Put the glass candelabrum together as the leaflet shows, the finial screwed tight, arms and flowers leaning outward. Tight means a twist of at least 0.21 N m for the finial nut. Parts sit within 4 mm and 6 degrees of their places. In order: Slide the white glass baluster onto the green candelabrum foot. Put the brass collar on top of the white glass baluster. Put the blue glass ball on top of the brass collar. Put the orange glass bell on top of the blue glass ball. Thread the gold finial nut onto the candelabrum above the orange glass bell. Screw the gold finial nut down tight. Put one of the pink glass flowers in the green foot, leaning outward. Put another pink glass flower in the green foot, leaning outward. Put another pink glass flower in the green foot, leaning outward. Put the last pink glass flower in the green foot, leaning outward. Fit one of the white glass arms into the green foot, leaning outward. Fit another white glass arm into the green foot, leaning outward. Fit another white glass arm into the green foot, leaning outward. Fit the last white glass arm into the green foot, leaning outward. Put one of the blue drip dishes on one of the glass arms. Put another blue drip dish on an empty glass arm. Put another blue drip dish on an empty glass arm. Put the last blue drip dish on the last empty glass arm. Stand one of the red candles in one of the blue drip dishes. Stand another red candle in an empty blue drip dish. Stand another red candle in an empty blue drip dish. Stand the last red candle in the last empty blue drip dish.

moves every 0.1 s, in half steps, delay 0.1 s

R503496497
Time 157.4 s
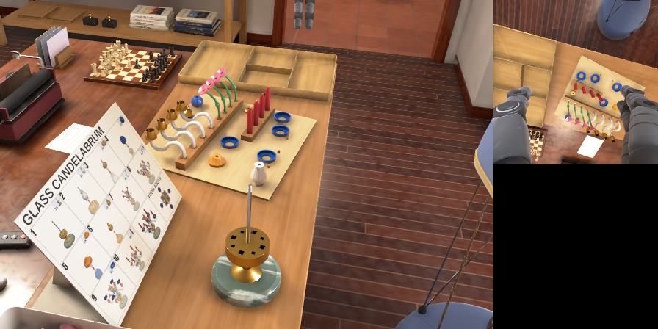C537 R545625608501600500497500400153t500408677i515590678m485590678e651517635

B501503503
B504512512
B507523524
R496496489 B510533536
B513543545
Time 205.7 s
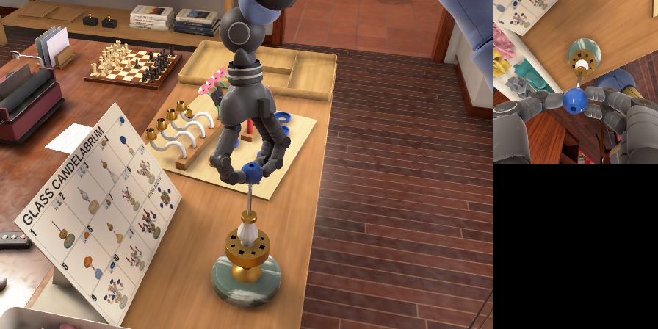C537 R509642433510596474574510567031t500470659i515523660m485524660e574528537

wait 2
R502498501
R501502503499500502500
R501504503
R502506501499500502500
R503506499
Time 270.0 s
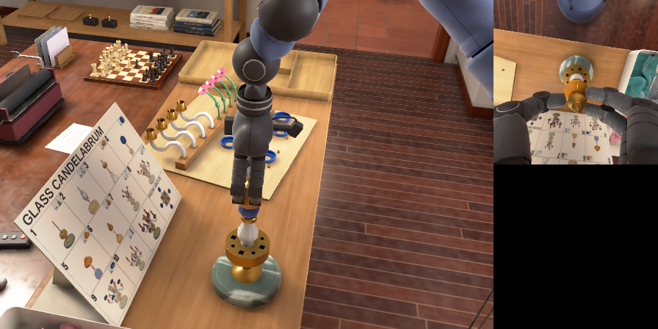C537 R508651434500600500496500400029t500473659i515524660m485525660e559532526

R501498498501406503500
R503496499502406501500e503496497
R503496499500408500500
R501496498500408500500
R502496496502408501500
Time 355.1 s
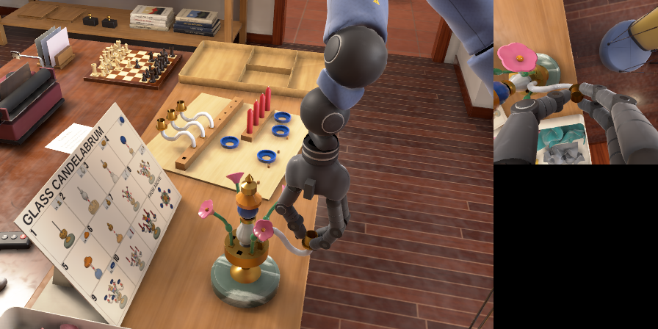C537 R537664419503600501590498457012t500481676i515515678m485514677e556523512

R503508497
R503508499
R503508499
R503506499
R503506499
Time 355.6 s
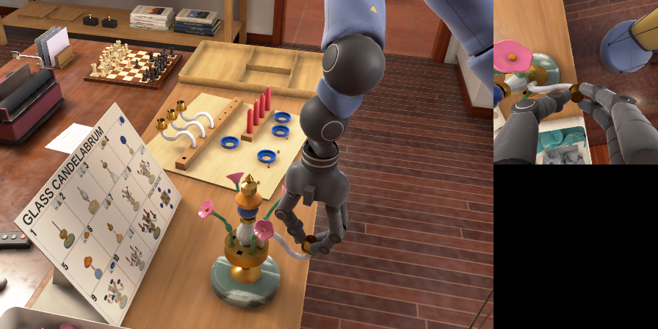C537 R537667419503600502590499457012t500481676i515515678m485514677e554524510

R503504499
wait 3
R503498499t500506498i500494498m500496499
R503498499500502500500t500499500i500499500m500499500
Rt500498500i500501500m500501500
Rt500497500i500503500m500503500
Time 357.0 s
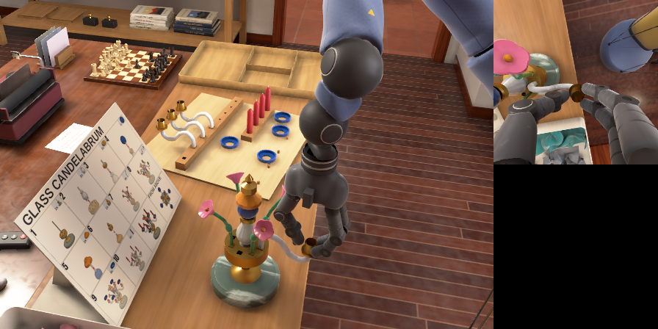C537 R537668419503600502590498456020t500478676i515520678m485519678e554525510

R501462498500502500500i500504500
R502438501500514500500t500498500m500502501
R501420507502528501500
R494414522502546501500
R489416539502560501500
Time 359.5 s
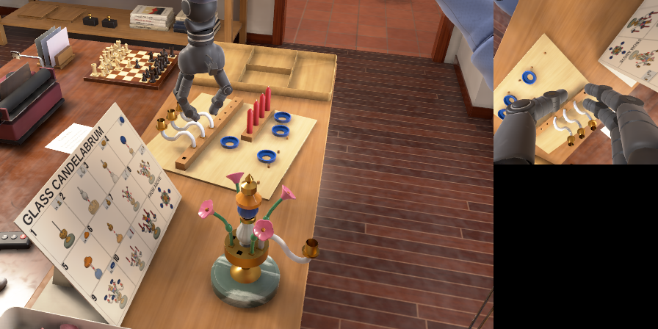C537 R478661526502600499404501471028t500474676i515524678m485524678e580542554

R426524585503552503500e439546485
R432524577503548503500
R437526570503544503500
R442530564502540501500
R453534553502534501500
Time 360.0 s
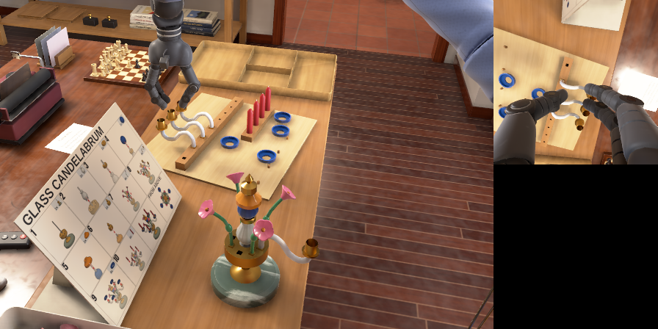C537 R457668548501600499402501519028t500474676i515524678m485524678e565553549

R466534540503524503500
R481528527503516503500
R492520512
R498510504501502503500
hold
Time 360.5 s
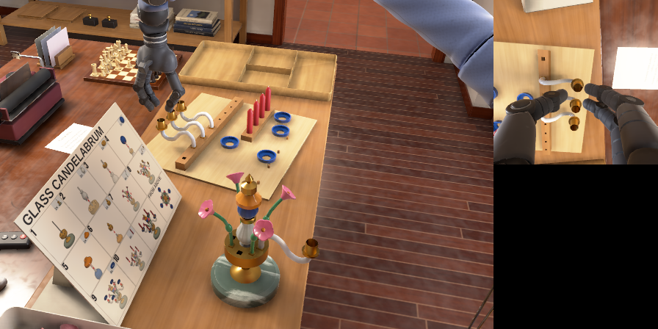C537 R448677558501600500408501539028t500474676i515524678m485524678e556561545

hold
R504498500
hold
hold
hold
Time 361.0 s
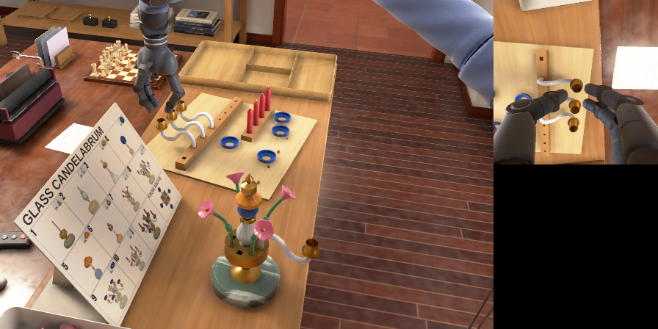C537 R448678558500600500408500539028t500474676i515524678m485524678e556561546

R503514499
R503530499
R503538499
R503536499
R504528500
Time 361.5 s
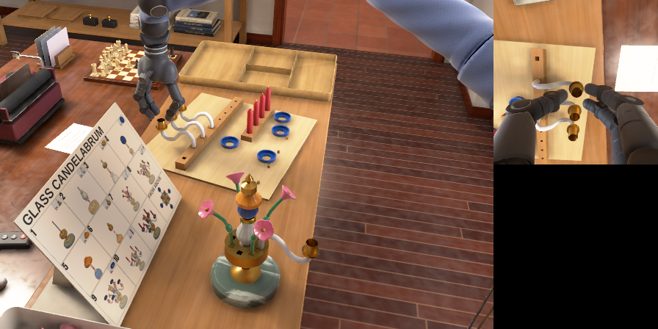C537 R447685558501600500408501539028t500474676i515524678m485524678e555564546

R503518497
R503506497
hold
R504496500
hold
hold
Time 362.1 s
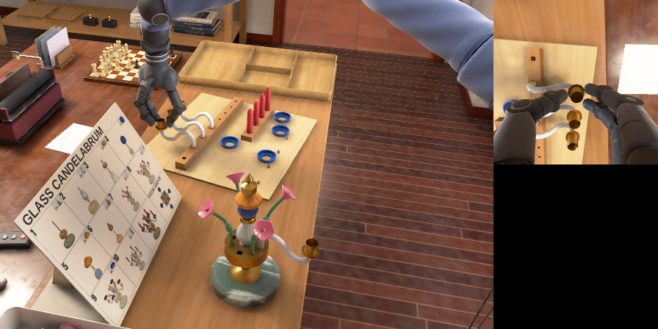C537 R448690558500600500408500539028t500474676i515524678m485524678e554567547

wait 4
Rt500505500i500496500m500495500
hold
Rm500495500
Rt500505500i500496500m500495500
Rt500505500m500495500
R503494499t500499500i500496500m500495500
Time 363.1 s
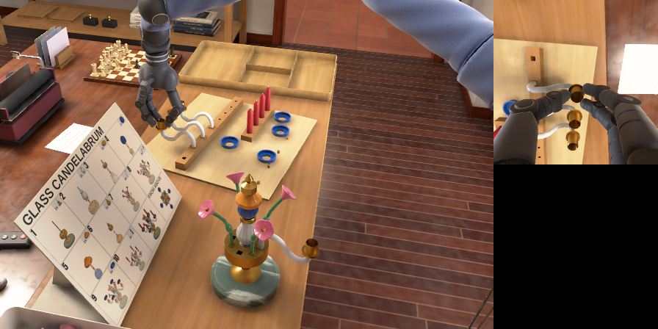C537 R448690558500600500408500539018t500479677i515520678m485519678e555567547

Ri500496501m500500499
Ri500496500m500501499
Rt500501500i500501500m500499500
Rt500507498i500498498m500495499
Rt500511496i500494497m500491497
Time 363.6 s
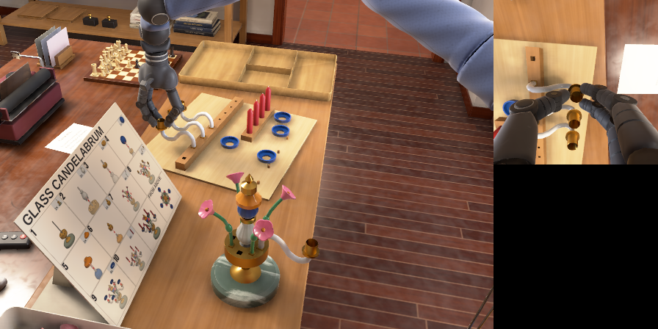C537 R447689558500600500408500539017t500478677i515517678m485517678e554567547

Rt500508497i500495498m500493498
Rt500509497i500494498m500493498
Rt500509497i500494498
hold
Ri500494498m500493497
Rt500510496i500493498
Rm500492497
hold
R504488500t500511496
R504476500
R503466499i500493497m500492497
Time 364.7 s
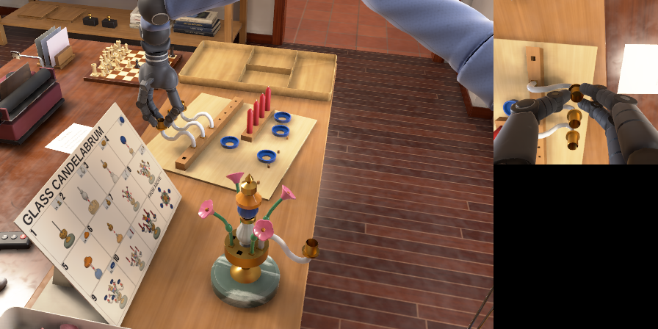C537 R448689558500600500408500539013t500480676i515516677m485515678e555567547

R502462496i500492497
R503458497500498500500t500513495i500491497m500491497
R503452497500494500500
R505438489500488500500e493468477
R509420476500480500500m500490496
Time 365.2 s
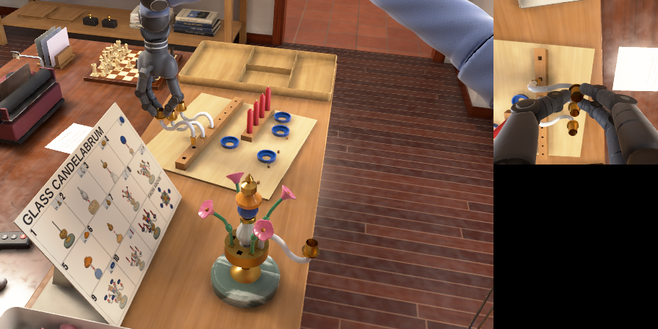C537 R447679558500600500407500537012t500481676i515516677m485515678e556562547

R515408454500474500500
R520406432501470498500
R522414413501468498500
R524428399501468498500
R527442389501470498500
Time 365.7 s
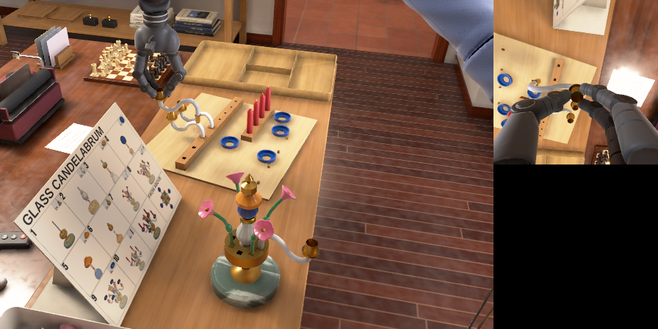C537 R451656543499600500401499513012t500481676i515516677m485514677e562546542

R529452384498470499500
R530460382498472499500e501462470
R528464381499472497500e494464464
R530466377499472497500e492472465
R530468377496474498500e494474466
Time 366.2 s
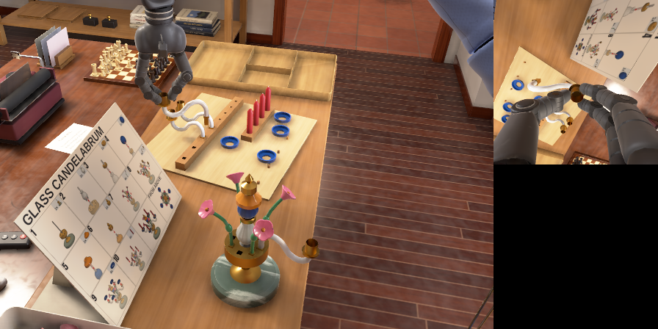C537 R458644512499600501401499484012t500481676i515516677m485514677e566533535

R529468379496474498500e491474463
R529466379498472499500
R528466376498472499500
R530468377498474499500
R529468379498474499500
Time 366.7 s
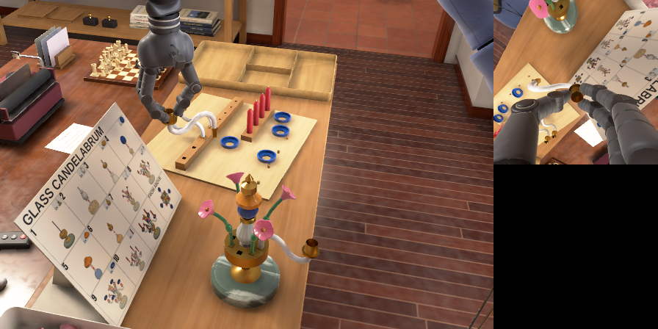C537 R466636479499600501409500459012t500481676i515516677m485514677e566523524

R529468379498472499500
R528468376498472499500e472498461
R530468377496474498500e469502462
R528468381496474498500e476488447
R529468379498474499500e469498448
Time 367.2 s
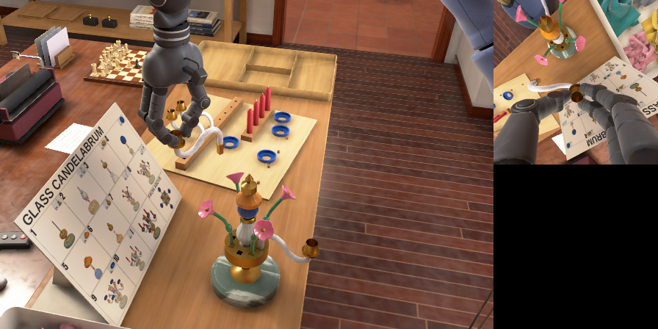C537 R474627445500600500422500437012t500481676i515516677m485514677e563517511

R531472375498472499500e463504450
R533484376498470499500e470494440
R536506382498472499500e460512449
R541534391498472499500e450532461
R539564419498476499500e447544480
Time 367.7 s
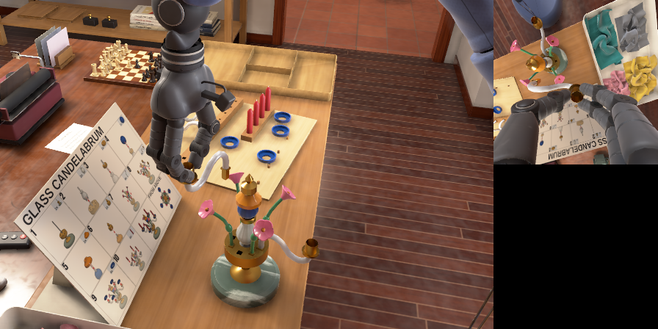C537 R483623412500600500442500418012t500481676i515516677m485514677e555515495

R536588455498482499500e439568507
R529596485498488499500e445572523
R522592504
R520578509497498501500
R517562512
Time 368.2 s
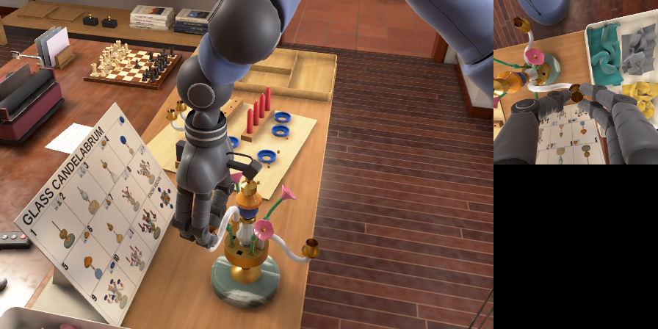C537 R491646401500600500455500411012t500481676i515516677m485514677e543528494

R512544512
R508530510
R504516506
R504504502
hold
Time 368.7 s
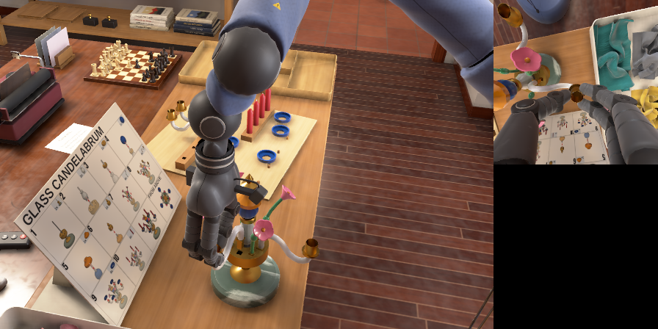C537 R493659404500600499456499410012t500481676i515516677m485514677e540534498

hold
hold
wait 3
R503498499
R503504499501498498500
R500506500499498497500
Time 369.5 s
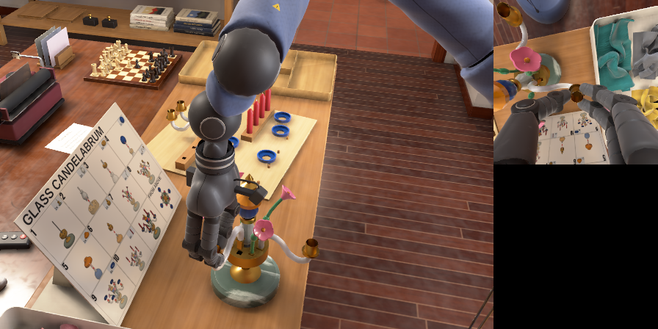C537 R493659404500600499456499410012t500481676i515516677m485514677e540534498

R500508500499498497500
R502508501
R503506499
R503504499
R504502500
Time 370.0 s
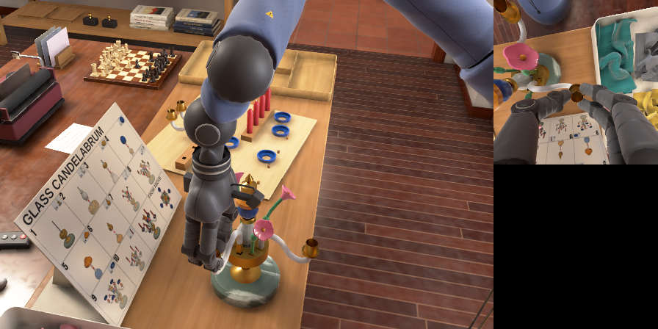C537 R493662404502600499457500410012t500481676i515516677m485514677e539536498

R504502500
R503502499
R503504499
R503506499
R503496499
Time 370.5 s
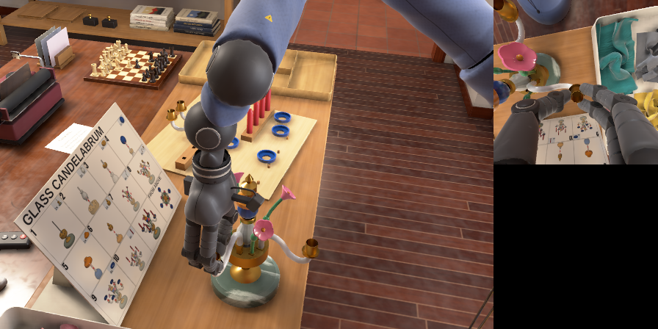C537 R493664404502600499457500410012t500482676i515516678m485515677e538536497

Rt500511496i500490496
hold
hold
hold
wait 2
R504498500498498499500
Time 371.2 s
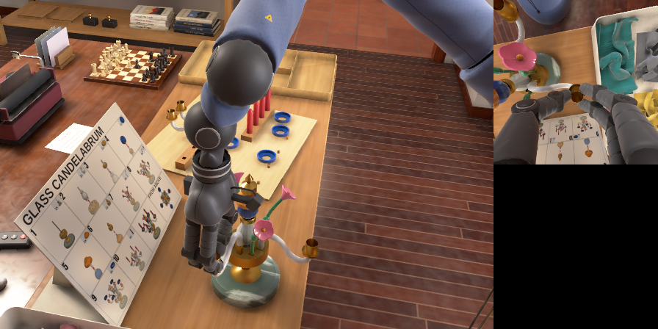C537 R493663404502600499457500410012t500481676i515516677m485515677e538536497

R506500501497498501500
R505504503
R504506500
R503506499
R501506498
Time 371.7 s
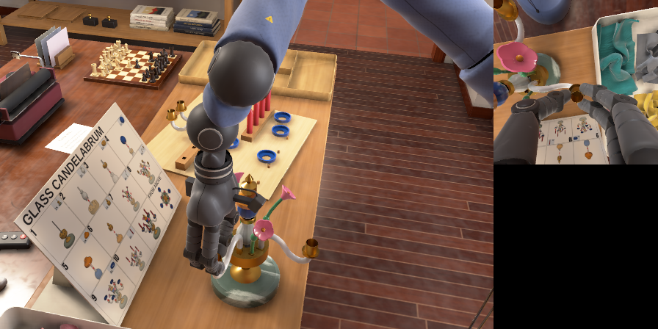C537 R493665405501600498458498409012t500481676i515516677m485514677e538537499

R503506499
R503506499
R503506499
R503506499
hold
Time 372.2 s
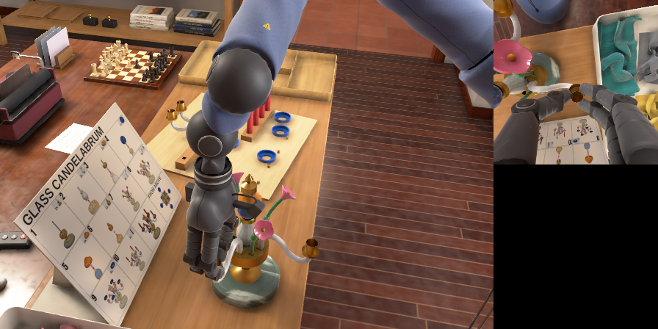C537 R493668404501600498458499409012t500481676i515516677m485514677e537538498

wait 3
Rt500509496i500492497m500492497
R503500499t500503499i500497499m500497499
Rt500499500i500501500m500501500
Rt500498500i500502500m500502500
Rt500497500i500503500m500503500
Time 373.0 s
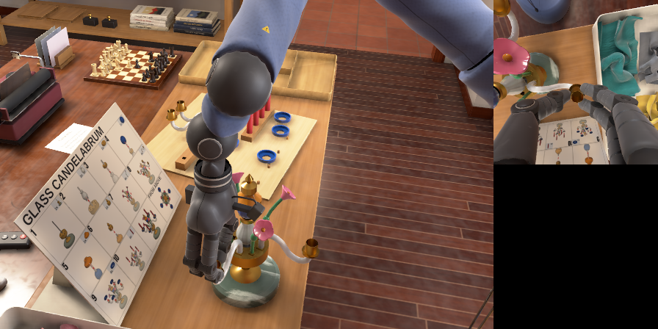C537 R493668404501600498458499409015t500480676i515518678m485516678e537539498

Rt500497500
Rt500499500
R503496499m500501500
R503492499t500497500i500503500m500505500
R503478499i500505500m500507500
R504460502500502500500i500504500m500505500
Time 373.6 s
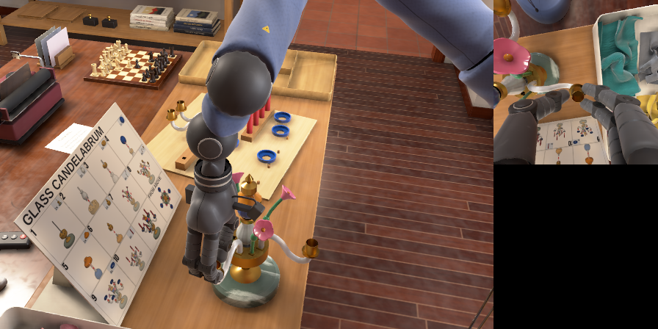C537 R493668404501600498458499409021t500477676i515521678m485520678e537539498

R502436505500510500500i500502500
R499420511500518500500
R497416525501526498500
R493424545503532499500e527488537
R487440567503536499500e526502549
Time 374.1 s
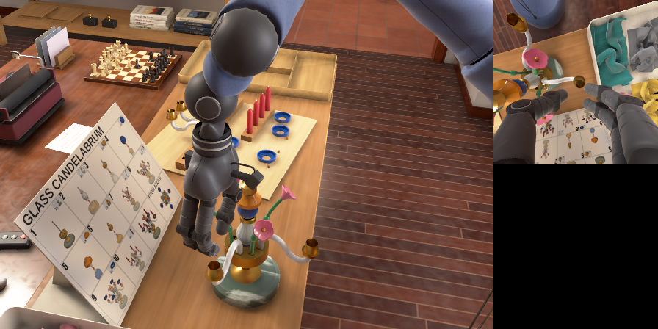C537 R492651408501600497446498416028t500474677i515525678m485525678e544532503

R484456583503536499500
R481474595503536499500
R479488603503536499500e529510557
R475500612503536499500e544484542
R475508621503534499500e545484541
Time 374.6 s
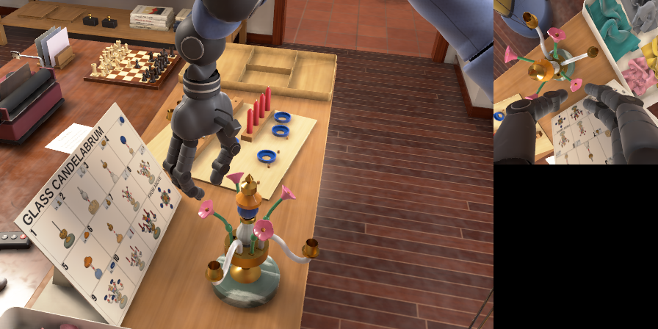C537 R487641431501600497421499439028t500474677i515525678m485525678e552534520

R476514623502534501500e540494543
R473518626504534502500e533504544
R473518626504534502500e523522546
R473520626503534499500e524510533
R473520626503534499500e522506528
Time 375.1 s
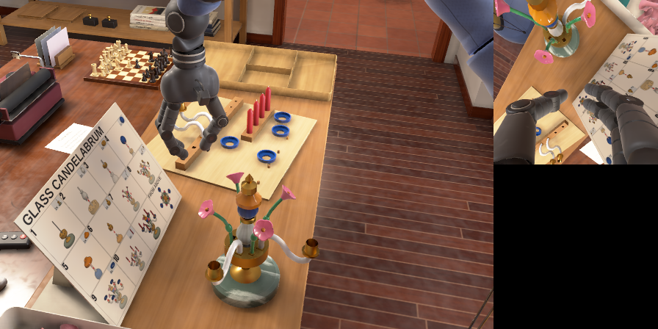C537 R478646466501600498405500468028t500474677i515525678m485525678e564533533

R474516624504534502500e515522533
R475518625504534502500
R475518627504534500500
R473518626504534502500e505506509
R474518624504534502500e501502503
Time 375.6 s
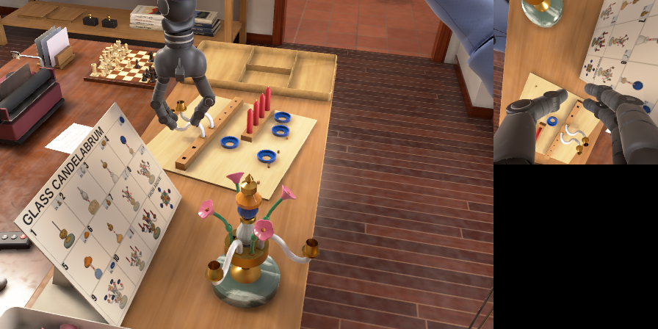C537 R470651501501600498400501501028t500474677i515525678m485525678e569539544

R474514624504534502500e492522512
R473518626504534502500e486536516
R472522628504534502500e481538513
R473526626504532502500
R475530621504532502500
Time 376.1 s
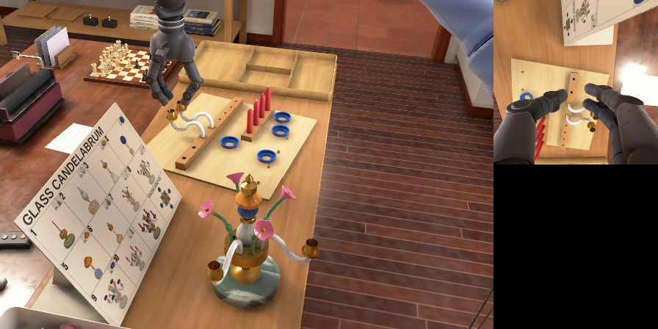C537 R461658536501600498406501533028t500474677i515525678m485525678e569544547

R478534615504532502500
R479540603504528502500
R483548585504522502500
R489550559504516502500
R494546537502510501500
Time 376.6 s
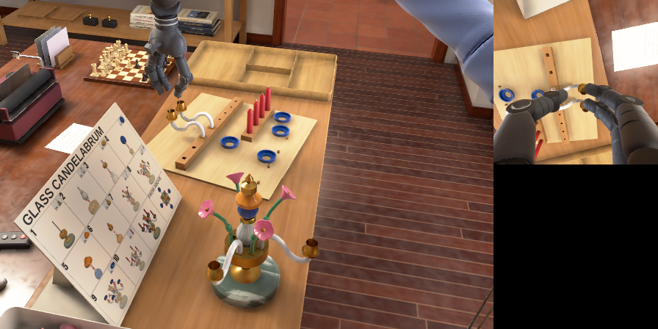C537 R454669566501600499418501558028t500474677i515525678m485525678e563556549

R499534517502504501500
R502522505
R504510500
hold
hold
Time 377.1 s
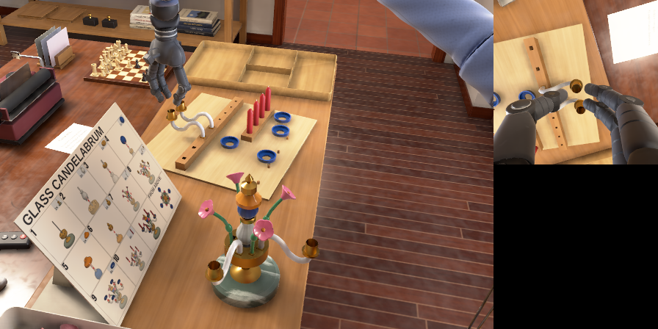C537 R453678571501600499421501561028t500474677i515525678m485525678e560562550

hold
hold
R504514500
R506530501
R504538500500502500500
R503534499e484526497
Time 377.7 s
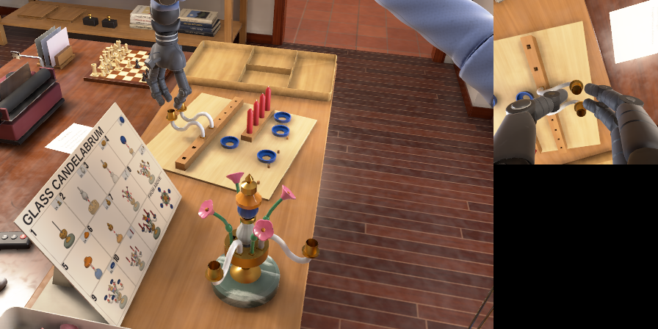C537 R453682572501600500421501561028t500474677i515525678m485525678e560564551

R503526497e486520496
R505518498e488518497
R503508499
hold
hold
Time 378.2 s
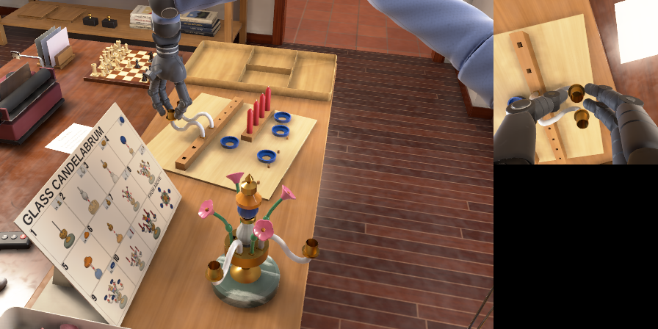C537 R453690572501600500422501562028t500474677i515525678m485525678e559568551

hold
Rt500505500i500495500m500496500
hold
Rt500505500m500496500
Rt500505500i500495500m500495500
Rt500499500i500495500
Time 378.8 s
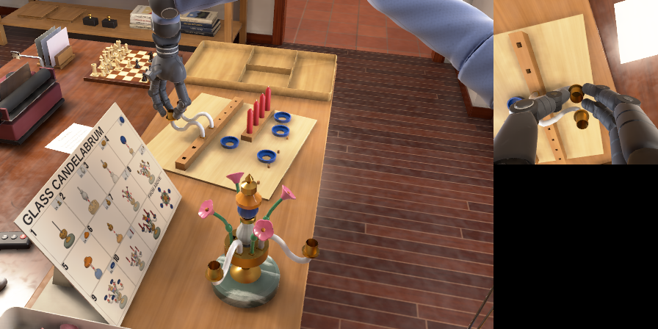C537 R453690572501600500422501562020t500479677i515520678m485521678e559568551

Rt500499500m500495500
Ri500495500m500495500
Ri500501500m500495500
Rt500502500i500499500m500499500
Rt500507497i500496498m500497498
R505496498t500511496i500492497m500494497
hold
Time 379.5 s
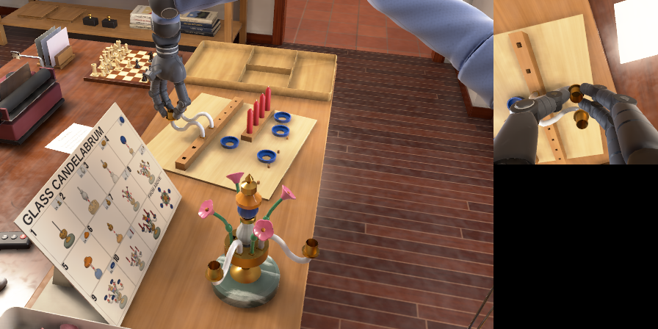C537 R453690572501600500422501562015t500479677i515516678m485516678e559568551

Rm500493498
hold
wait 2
R503482499
R503468499
R503462499i500493497m500493497
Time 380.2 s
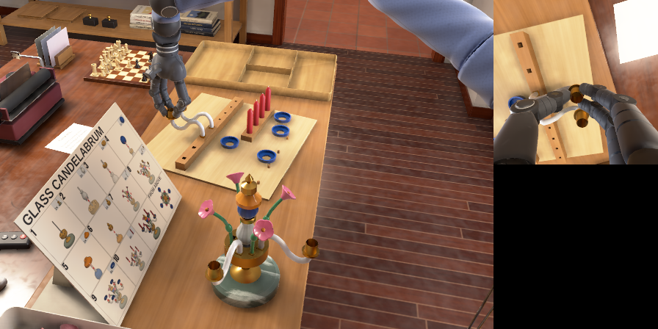C537 R453688572501600500422501562013t500480676i515515678m485515678e559567552

R503462497500498500500m500494497
R503466497500488500500t500510496i500492497m500493497
R506470496500474500500t500511496i500491497m500492497
R513470491500460500500t500513495m500491497
R517466482502450501500
